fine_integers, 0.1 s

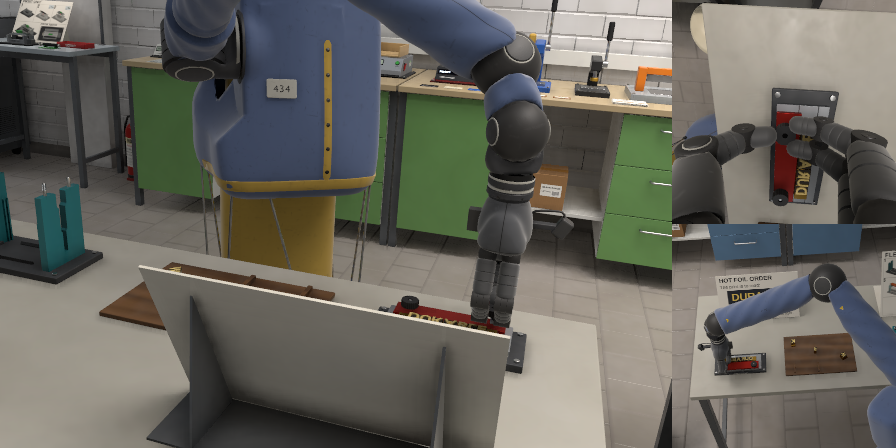R 853 127 925, -3 2 -100, 83 -55 -3, 12, tips 0 -20 158, 15 15 160, -15 14 160. Base. Camera 1599 -322 1358, -90 26 -35, 26 97 4
85296,12717,92528,-27433,-14707,220,1220,0,-1994,15782,1517,1508,15987,-1517,1442,15967,0,0,0

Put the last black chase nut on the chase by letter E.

85290,12709,92530,-27438,-14707,222,0,0,-1294,15455,1517,916,15720,-1517,979,15751,5,5,0
